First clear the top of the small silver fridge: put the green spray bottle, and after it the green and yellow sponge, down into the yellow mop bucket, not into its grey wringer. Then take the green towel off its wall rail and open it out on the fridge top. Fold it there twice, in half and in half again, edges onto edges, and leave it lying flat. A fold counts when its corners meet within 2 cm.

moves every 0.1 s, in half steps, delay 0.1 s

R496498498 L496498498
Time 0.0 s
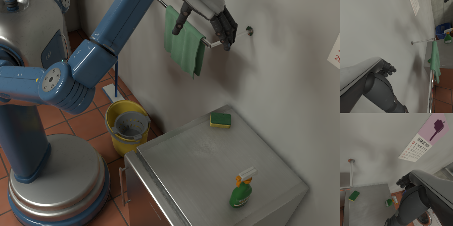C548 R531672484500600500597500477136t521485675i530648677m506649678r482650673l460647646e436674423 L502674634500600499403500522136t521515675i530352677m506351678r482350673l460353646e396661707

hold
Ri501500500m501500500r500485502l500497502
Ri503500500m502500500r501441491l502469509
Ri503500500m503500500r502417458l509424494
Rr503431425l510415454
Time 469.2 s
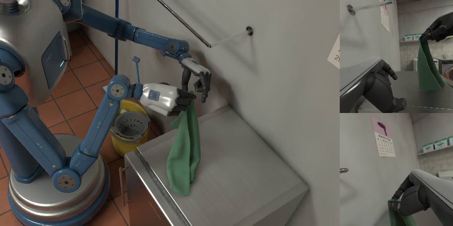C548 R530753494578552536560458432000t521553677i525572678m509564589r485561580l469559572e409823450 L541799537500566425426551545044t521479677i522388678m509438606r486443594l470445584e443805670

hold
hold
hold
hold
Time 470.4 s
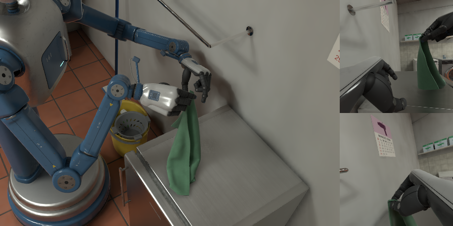C548 R530753494578552536560458432000t521553677i525572678m509564589r485561580l469559572e409823450 L541799537500566425426551545044t521479677i522388678m509438606r486443594l470445584e443805670

hold
hold
hold
hold
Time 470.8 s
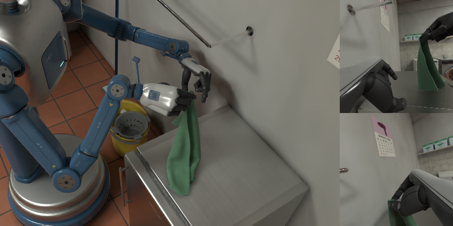C548 R530753494578552536560458432000t521553677i525572678m509564589r485561580l469559572e409823450 L541799537500566425426551545044t521479677i522388678m509438606r486443594l470445584e443805670

hold
hold
hold
hold
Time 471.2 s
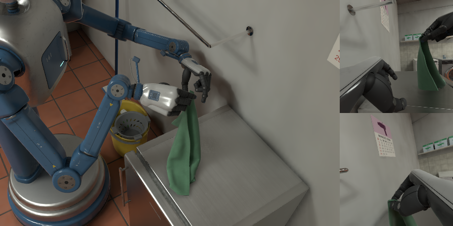C548 R530753494578552536560458432000t521553677i525572678m509564589r485561580l469559572e409823450 L541799537500566425426551545044t521479677i522388678m509438606r486443594l470445584e443805670

hold
hold
hold
hold
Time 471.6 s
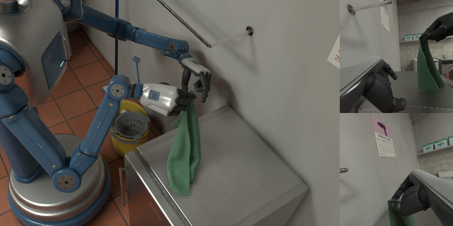C548 R530753494578552536560458432000t521553677i525572678m509564589r485561580l469559572e409823450 L541799537500566425426551545044t521479677i522388678m509438606r486443594l470445584e443805670

hold
hold
hold
hold
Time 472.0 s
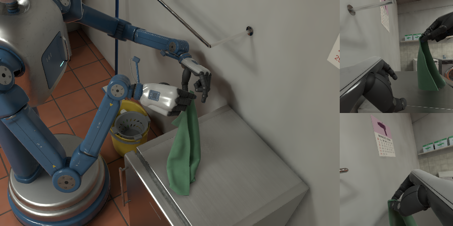C548 R530753494578552536560458432000t521553677i525572678m509564589r485561580l469559572e409823450 L541799537500566425426551545044t521479677i522388678m509438606r486443594l470445584e443805670

hold
hold
hold
hold
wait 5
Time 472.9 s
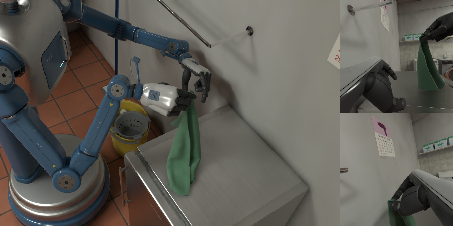C548 R530753494578552536560458432000t521553677i525572678m509564589r485561580l469559572e409823450 L541799537500566425426551545044t521479677i522388678m509438606r486443594l470445584e443805670

hold
hold
hold
hold
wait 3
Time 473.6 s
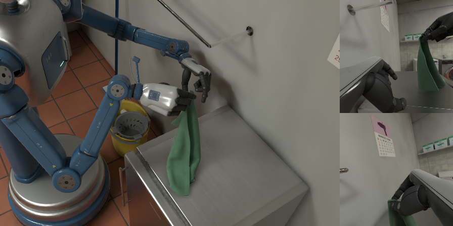C548 R530753494578552536560458432000t521553677i525572678m509564589r485561580l469559572e409823450 L541799537500566425426551545044t521479677i522388678m509438606r486443594l470445584e443805670

hold
hold
hold
hold
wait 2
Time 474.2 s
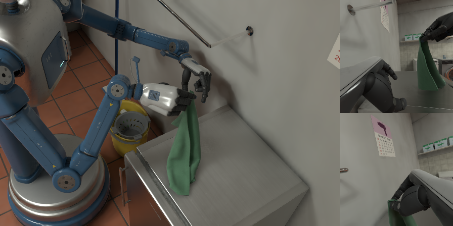C548 R530753494578552536560458432000t521553677i525572678m509564589r485561580l469559572e409823450 L541799537500566425426551545044t521479677i522388678m509438606r486443594l470445584e443805670

hold
hold
hold
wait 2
R498498497499504498500 L492498499499494506500t500502500i500498500
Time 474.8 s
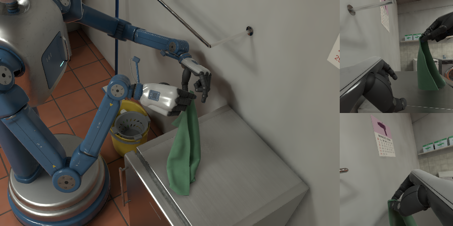C548 R530753494578552536560458432000t521553677i525572678m509564589r485561580l469559572e409823450 L541799537500566425426551545044t521479677i522388678m509438606r486443594l470445584e443805670

R498498497499508498500 L483500497497490512500t500506500i500495500
R498498497500514500500e510498507 L472500495493484517500t500505500
R498498494500516500500e516492501 L465502496491480521500
R499498491500518500500e518488497 L462502495492478523500
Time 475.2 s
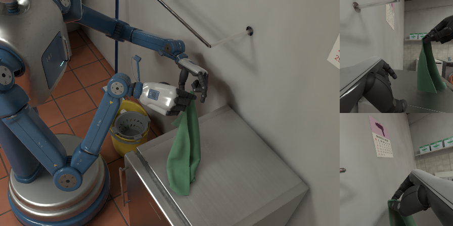C548 R530753493580552530555458428000t521553677i525572678m509564589r485561580l469559572e410823451 L537799537500564423418545537051t521484677i522383678m509438606r486443594l470445584e440807671

R500498493500518500500e520488500 L464500494492476526500
R500498493500518500500e522486499 L463500493492476526500
R500498493501518502500e523484498 L461502491492476526500
R500498493501520502500e525480494 L463504487489476523500
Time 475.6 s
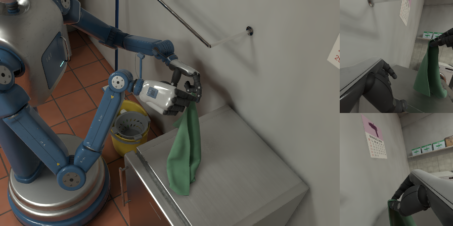C548 R531753491583551520545458421000t521553677i525572678m509564589r485561580l469559572e413821451 L530800536502558419407531520052t521484677i522383678m509438606r486443594l470445584e431816667

R500498493500520500500 L466502480486474518500
R500498493498520501500e525484504 L470504472484474512500
R500498493498520501500e528482502 L474504464481472508500
R501498492498520501500e529478499 L475506459481472508500
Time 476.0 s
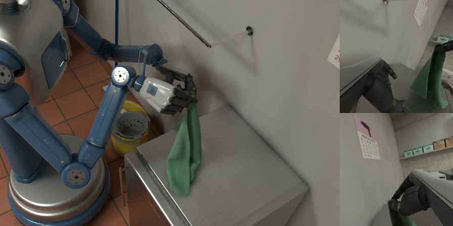C548 R531753489585551508534458416000t521553677i525573678m509564589r485561580l469559572e417818451 L525800532511550414402520499052t521484677i522383678m509438606r486443594l470445584e418829654

R501500492501518502500e527480503 L475506459481470508500
R500498493501518502500 L476502460482472506500e423544390
R498496494500518500500 L479504464484474505500e437530412
R500498497498514501500 L482504471486478505500e453518435
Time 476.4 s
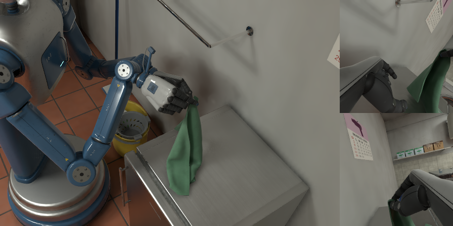C548 R532753487586551497522458412000t521553677i525573678m509564589r485561580l469559572e423815452 L522800525526539412403514478052t521484677i522383678m509438606r486443594l470445584e402841632

R500498500498510501500 L488502479490484503500e468512452
L492500489
L496498495
hold
